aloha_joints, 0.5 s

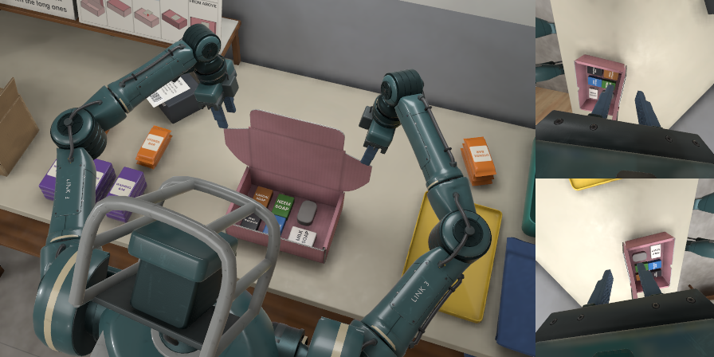R joints 95 28 -81 64 98 -97 -51, 575 -164 251, -2 18 -98, -100 1 2, 44. L joints 98 28 -87 63 102 -94 -54, 578 165 247, -3 -18 -98, 100 -1 -2, 39. Torso joints 368. Base. Camera -224 -235 1305, 52 20 -83, 32 -95 -3
[1.709, 0.487, -1.519, 1.094, 1.785, -1.648, -0.947, 0.35, 1.663, 0.495, -1.414, 1.123, 1.713, -1.692, -0.899, 0.40, 0.368, 0.000, 0.000, 0.000]

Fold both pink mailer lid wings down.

[1.612, 0.505, -1.533, 1.167, 1.732, -1.544, -0.920, 0.00, 1.567, 0.519, -1.439, 1.208, 1.670, -1.592, -0.871, 0.00, 0.376, 0.000, 0.000, 0.000]
